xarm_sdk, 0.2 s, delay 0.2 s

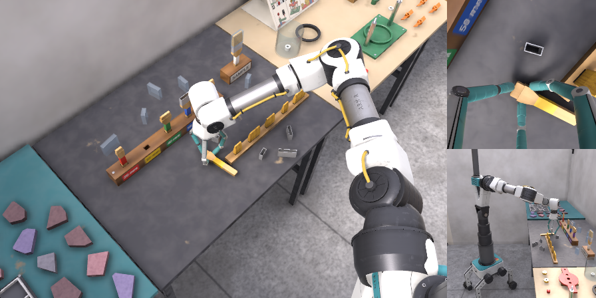R 425 -551 20, 0 0 -100, -85 53 0, 29, tips 0 -20 199, 19 11 199, -18 11 199. Base. Camera 307 160 1188, 5 -53 -84, -100 -10 0
arm.set_servo_cartesian([424.8, -551.1, 20.1, -179.8, -0.1, -121.9])
arm.set_gripper_position(142)
arm.move_thumb(0.0, -19.7, 198.9)
arm.move_index(19.0, 10.7, 198.7)
arm.move_middle(-18.5, 11.0, 198.9)
base.move(0.0, 0.0, 0.0)

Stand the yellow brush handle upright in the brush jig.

arm.set_servo_cartesian([455.8, -550.5, 82.7, -162.3, -1.5, -123.6])
arm.set_gripper_position(69)
arm.move_thumb(0.0, -12.9, 197.1)
arm.move_index(8.8, 4.6, 195.3)
arm.move_middle(-9.5, 5.6, 195.8)
base.move(-0.2, -0.1, 0.0)
